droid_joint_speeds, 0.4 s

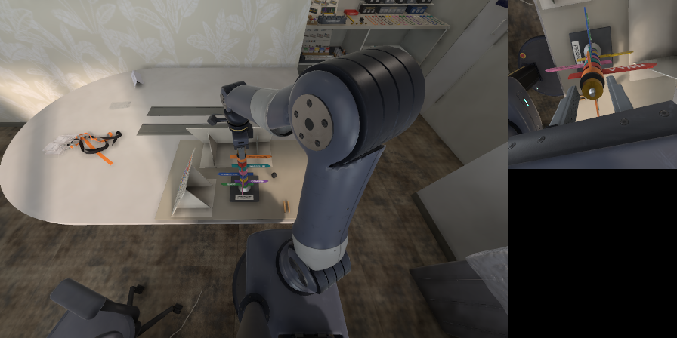R joints -29 23 89 0 67 110, 424 201 325, 0 0 -100, 99 15 0, 43. Torso joints 545. Base. Head 0 56. Camera 12 154 818, 56 0 -83, 0 -100 0

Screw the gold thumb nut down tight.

[0.01, -0.01, 0.01, 0.00, -0.01, -1.19, 0.61, 0.000, 0.000, 0.000, 0.000, 0.00, 0.00]
